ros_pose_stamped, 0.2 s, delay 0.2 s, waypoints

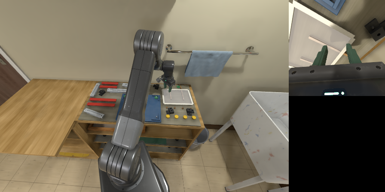R 489 -467 844, 3 -13 -99, 98 20 0, 46. Base. Camera -93 -32 1486, 65 -25 -72, -37 -93 0
pose: {position: {x: 0.4895, y: -0.4669, z: 0.8439}, orientation: {x: 0.631, y: 0.773, z: -0.041, w: 0.054}}
gripper: {position: 0.0462}
base: {forward: 0.0000, left: 0.0000, turn_left: 0.000}

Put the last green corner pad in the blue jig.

pose: {position: {x: 0.5160, y: -0.5784, z: 0.8327}, orientation: {x: 0.834, y: 0.534, z: -0.113, w: 0.080}}
